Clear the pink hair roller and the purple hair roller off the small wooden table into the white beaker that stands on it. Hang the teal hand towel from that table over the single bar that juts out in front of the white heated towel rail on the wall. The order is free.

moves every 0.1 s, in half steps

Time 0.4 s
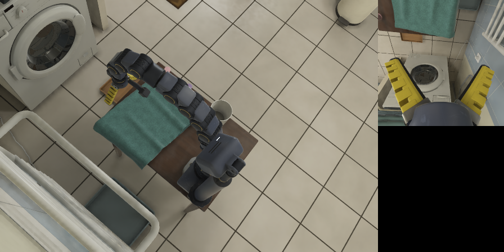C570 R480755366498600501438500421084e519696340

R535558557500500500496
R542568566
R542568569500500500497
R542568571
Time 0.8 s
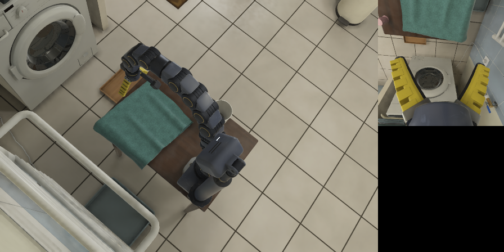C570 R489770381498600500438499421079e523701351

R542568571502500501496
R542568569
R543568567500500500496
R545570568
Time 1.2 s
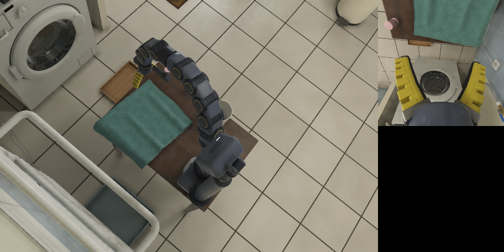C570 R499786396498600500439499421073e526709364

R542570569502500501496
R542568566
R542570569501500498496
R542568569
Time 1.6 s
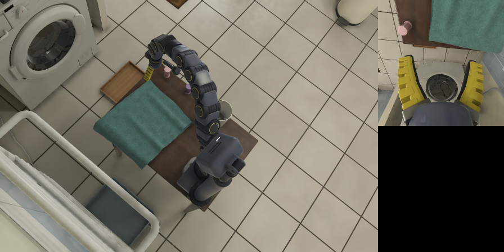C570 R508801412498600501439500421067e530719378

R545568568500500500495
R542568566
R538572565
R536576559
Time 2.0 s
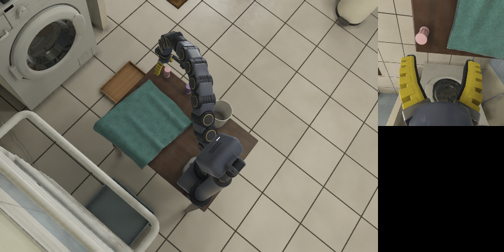C570 R517817426498600500439499421064e533733392

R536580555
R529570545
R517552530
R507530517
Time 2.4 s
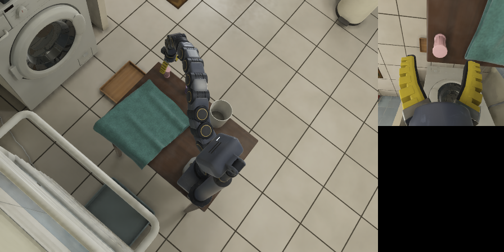C570 R523830435498600501439499421064e535747400

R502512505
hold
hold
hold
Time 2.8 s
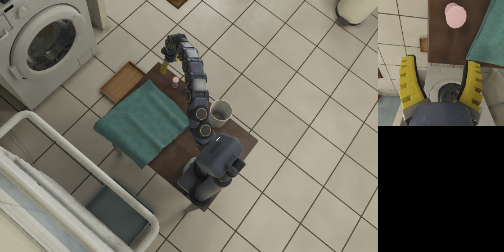C570 R523831435498600501439500421064e534749400

hold
hold
R510500483
R521500466
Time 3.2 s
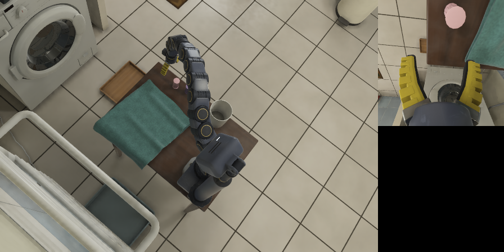C570 R525832432498600500439499421064e535748400

R533500449
R541500437
R536500444
R525500461
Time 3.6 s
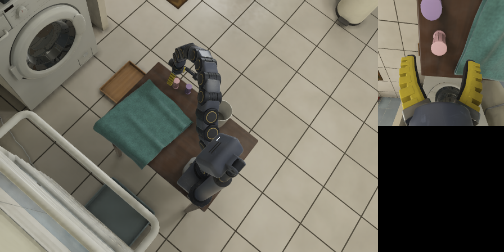C570 R532831421498600501439500421064e544742395

R513502482
R503500495
hold
hold
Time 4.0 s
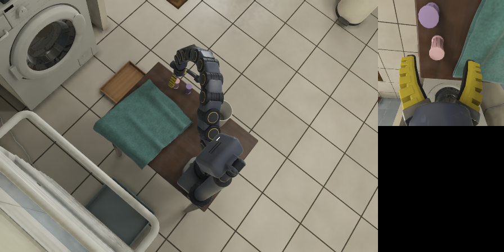C570 R533832419498600501439500421064e546741395

R498512508500500500496
R497526516500500500489
R496538513
R496548509500500500493
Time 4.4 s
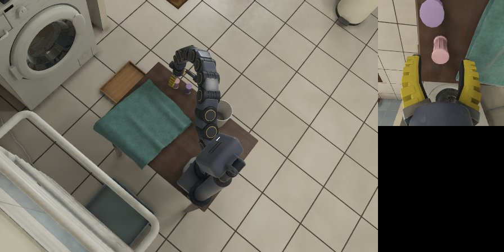C570 R532838422498600500439499421051e544746397

R497542505
R498530504
R499516502
R500506500
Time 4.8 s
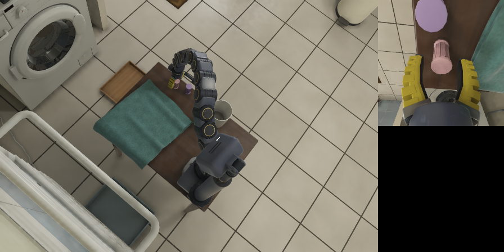C570 R532844423498600501439500421049e543752399

hold
R502500501500500500460
R502498501500500500460
R500500500500500500460
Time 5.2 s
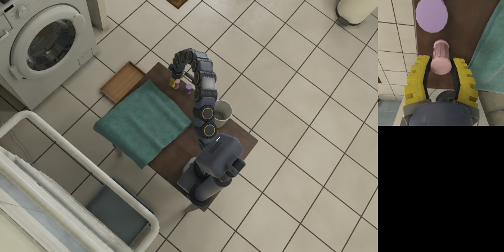C570 R532844423498600501439500421027e543752399

R500500500500500500471
hold
hold
hold
hold
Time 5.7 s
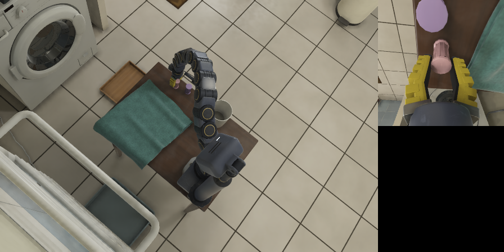C570 R532843423498600501439500421026e543752399

R501484494
R501466485
R500456458
R502450430499500497500
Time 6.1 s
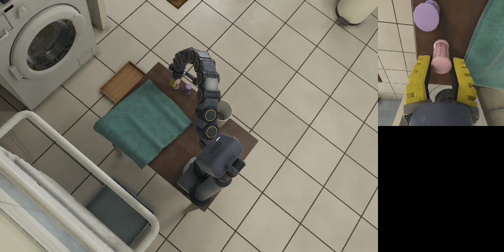C570 R532837418498600501439500421026e544745396

R516446424497502496500
R530446428496500498500
R544444435496500498500
R556442443497500496500
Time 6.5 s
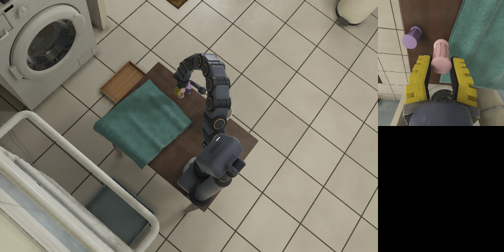C570 R538825402500600500438500421026e549731384

R562440450497500496500
R563442450496500498500
R568448455496500498500
R576458456496500498500
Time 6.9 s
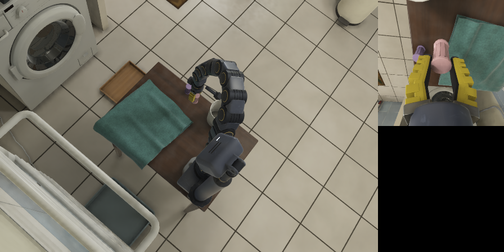C570 R552813391502600498438500421026e562719372

R583468464497500496500
R589478467
R592488471497500496500
R589496476
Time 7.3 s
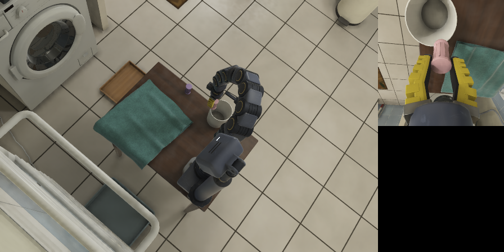C570 R572808383504600497438500421026e577715362

R571498481
R546498487498500499500
R523500493
hold
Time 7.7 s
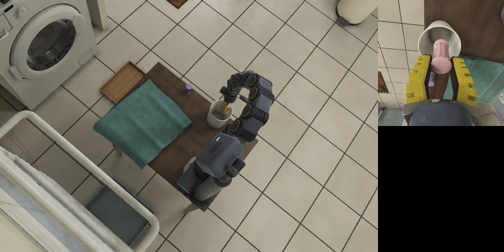C570 R583808380505600496438499421026e585715359

hold
hold
R500518500
R502540501
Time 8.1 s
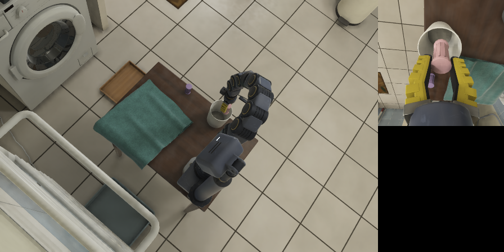C570 R583811380505600496438500421026e585716360

R502560501499500497500
R502572501
R501580498
R501578498
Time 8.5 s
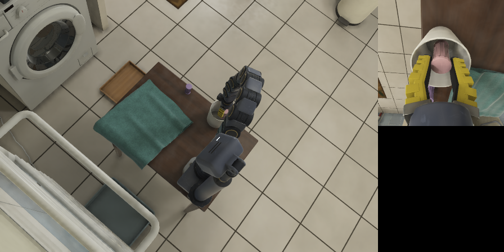C570 R583827380506600495438499421026e581727372

R501568498
R500558500
R500546500
R500532500
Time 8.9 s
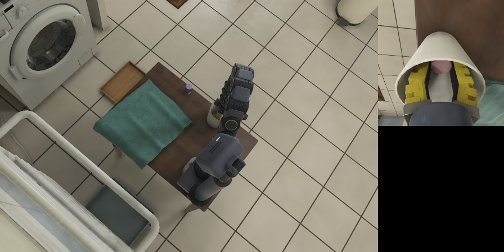C570 R584839380506600495438500421026e578739381

R502518501
hold
hold
hold
R498500499500500500515
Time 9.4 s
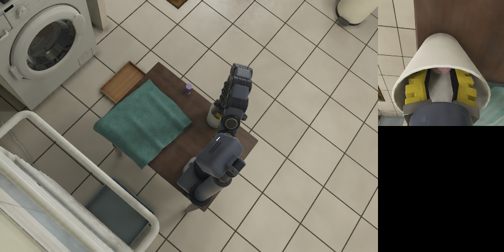C570 R584840380506600495438500421026e578741383

R498500499500500500509
hold
hold
hold
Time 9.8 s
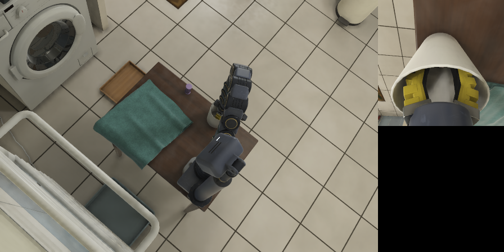C570 R584840380506600495438500421031e577741383

hold
R500478500
R499454502
R496428503
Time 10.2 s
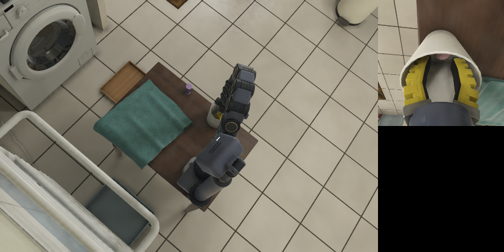C570 R583833380506600495438500421031e579736379

R495410502500500500504
R489406510501500503500
R478420523501500503510
R455458543501500503500
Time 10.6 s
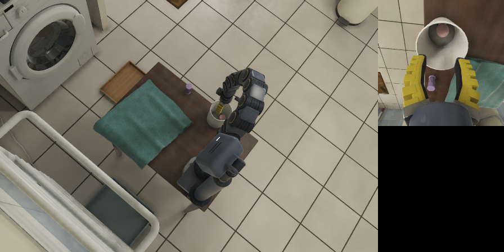C570 R579815384505600497438500421043e581721367

R433496561501500503507
R424512572503500504500
R423514574502500505508
R426518571505500504500
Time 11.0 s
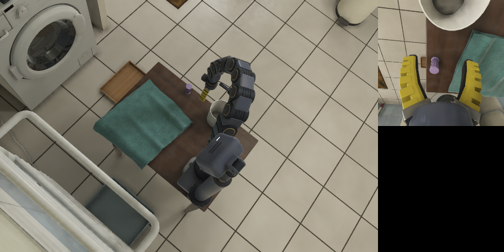C570 R563817400502600498438499421061e572724377

R427528569505500504500
R434544564505500504500
R443558555505500504500
R460554537
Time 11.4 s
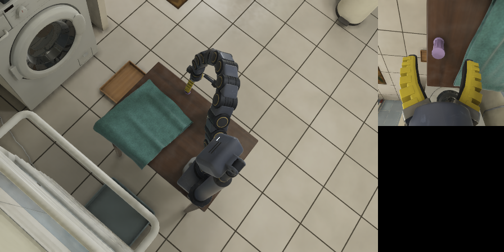C570 R549827413499600500438500421061e560734389

R478540523504500502504
R489524508
hold
hold
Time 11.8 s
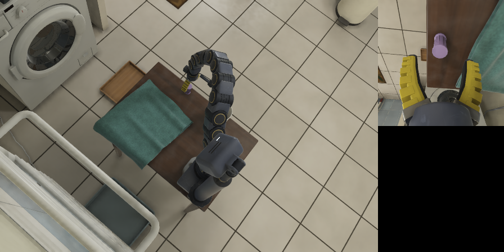C570 R547831415499600501438500421061e557739393

R500500500500500500504
R500500500500500500504
R500500500500500500496
hold
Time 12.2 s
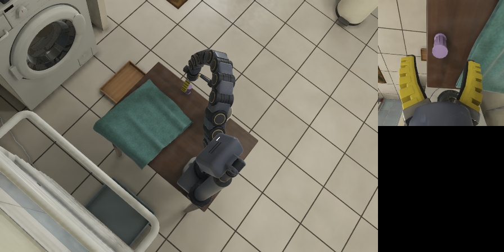C570 R547831415499600501438500421063e557739393

hold
hold
R503514499499500502496
R504528500499500502489
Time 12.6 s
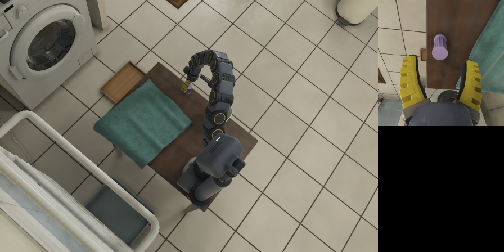C570 R548834415498600501438499421057e558740393

R504540500500500500500
R503548499501500498494
R501542498
R501528498
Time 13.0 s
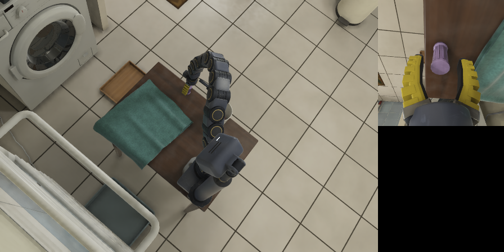C570 R548843415499600501438500421050e556747396

R500516500
hold
R500500500
R500498500500500500460
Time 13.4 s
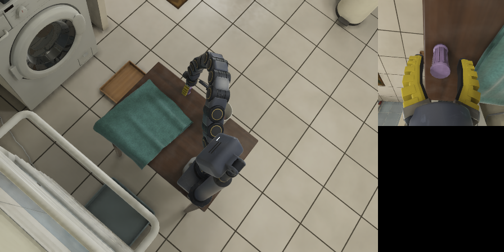C570 R548844415499600501438500421050e556749397

R500500500500500500460
R500500500500500500460
R500500500500500500466
hold
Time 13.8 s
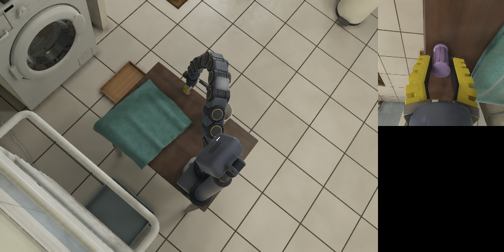C570 R548844415498600501438500421026e556748397

hold
R500486496
R497468488
R492454465
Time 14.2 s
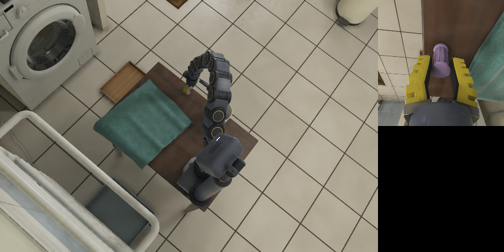C570 R548839412499600501438500421026e556745395

R487446443501500503500
R491438436
R499432437
R515428450499500502500
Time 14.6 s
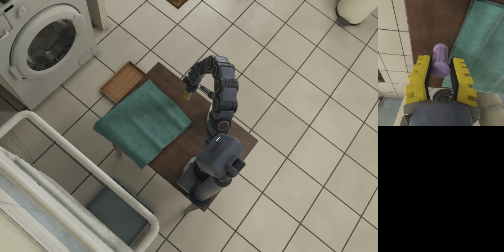C570 R547825399497600503438500421026e556731384

R532422466501500503500
R549426472
R560436476501500503500
R575456472
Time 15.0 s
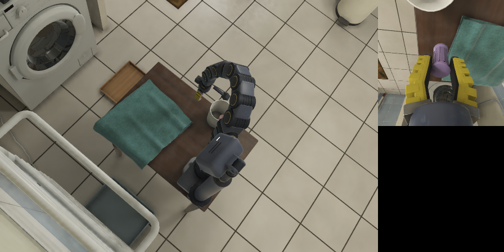C570 R558810392496600504438500421026e569719370

R583476466501500503500
R583488464
R581494465
R561498474500500500500
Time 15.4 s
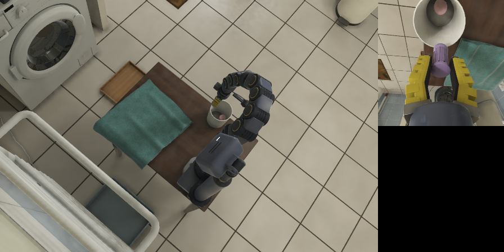C570 R576808385494600504438500421026e585716359

R542500482
R520500492
R506500496
hold
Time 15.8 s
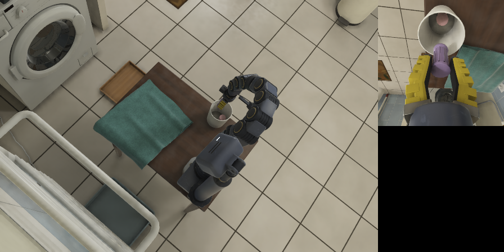C570 R580808383494600504438500421026e589716356

hold
R497518501505500504500
R498538504506500510500
R499560502508500511500
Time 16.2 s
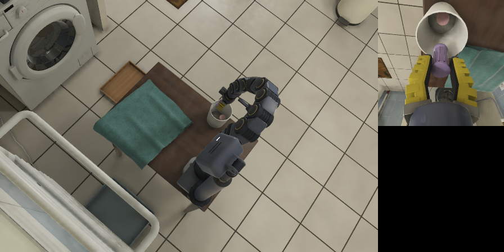C570 R580814383490599507438499421026e591719358

R500574500508500511500
R500578500506500507500
R500578500504500502500
R500572500
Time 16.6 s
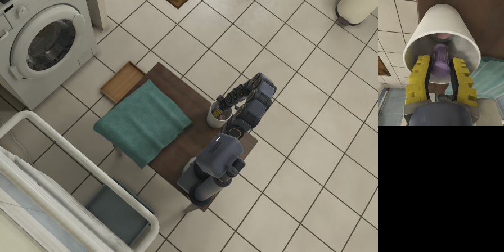C570 R580831383486598511439500421026e593732369

R500560500
R498546499
R501534498
R500518500
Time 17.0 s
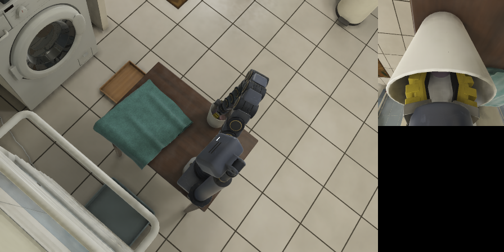C570 R580841383486598511438500421026e591742377

R500506500
hold
hold
R500498500500500500514
